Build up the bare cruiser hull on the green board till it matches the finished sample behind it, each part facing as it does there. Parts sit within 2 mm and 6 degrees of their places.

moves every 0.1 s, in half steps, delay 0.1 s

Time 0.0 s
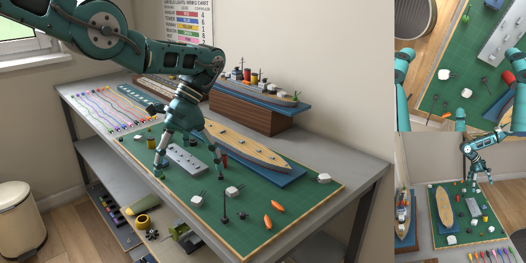C527 R487596403500600500582500557148t500416653i573542653m427542653e455514374

hold
R502504503503494498500t500506500i495497500m505497500
R503508508508486497500t500512500i490494500m510494500
R501516516518462495500t500511500i490494500m510494500
R501524523531434488500t500509500i491495500m509495500
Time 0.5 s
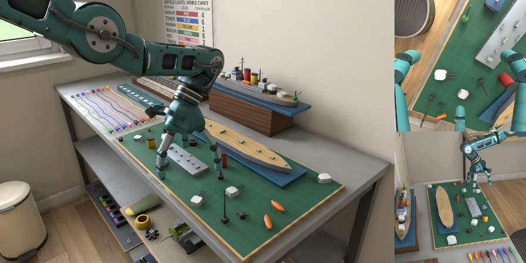C527 R488598405501600505577496563133t500425653i565537653m435537653e454515373

R493526517535414483500t500506500i491495500m509495500
R480516506529404482500t500505500i491495500m509495500
R466504487519398482500t500505500i491495500m509495500
R457494466511394480500t500507500i491495500m509495500
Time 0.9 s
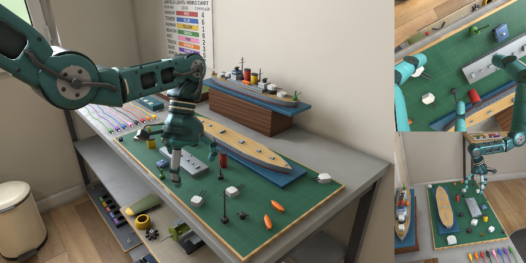C527 R485602408501596528522472594111t500434653i554531653m446531653e443531365

R450484442500394478500t500508500i490494500m510494500
R448474417488396479500t500508500i490494500m510494500
R448462397476402480500t500508500i490494500m510494500
R452452385468412478500t500508500i490494500m510494500
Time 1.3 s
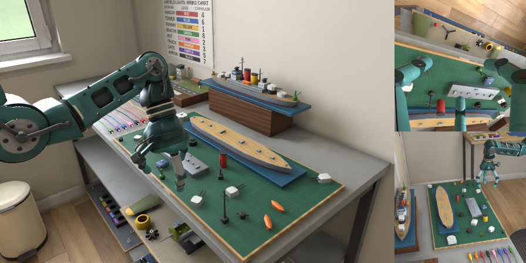C527 R475597393494597523446478581087t500443653i542525653m458525653e425545350

R461452394469430483500t500508500i489494500m511494500
R476466427476456490500t500510500i489494500m511494500
R490482461487478495500t500512500i495497500m505497500
R498494487493492497500t500512500i495497500m505497500
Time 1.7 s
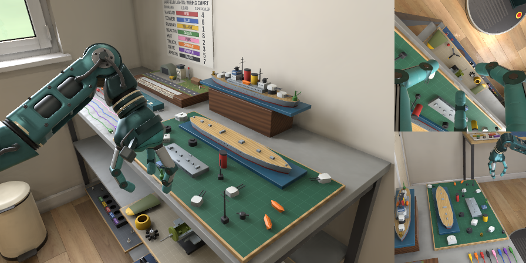C527 R467589373500600501415499552060t500455653i530517653m470517653e410550337

Rt500512500
Rt500505498i490494497m510494497
Rt500502500i499499500m501500500
Rt500502500 B500500504
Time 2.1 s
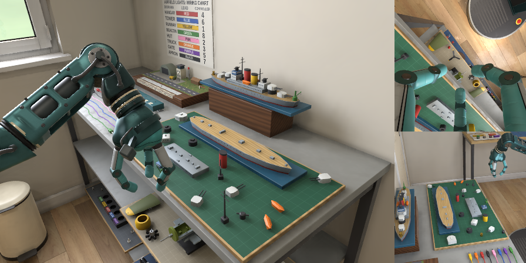C527 R468588373500600500414500550042t500467652i523513652m477513652e409551336

Ri504502501m496502501 B500500515
B500500533
R499500503t500501500 B500500549
R498500504 B500500560
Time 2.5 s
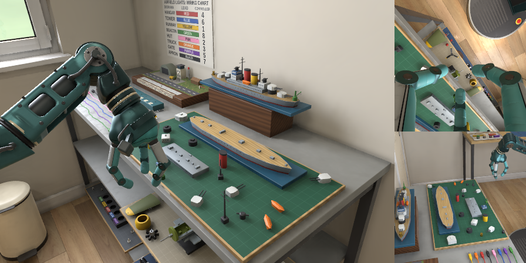C527 R464588378500600500411500545045t500469652i527515653m473515653e408551337

B500500565
B500500565
B500500558
B500500546
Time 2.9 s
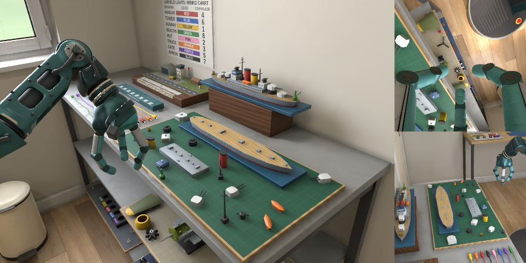C527 R450588392500600500404500527045t500469652i527515653m473515653e404551341

B500500529
B501500511
R502500499 B509500501
B523500498
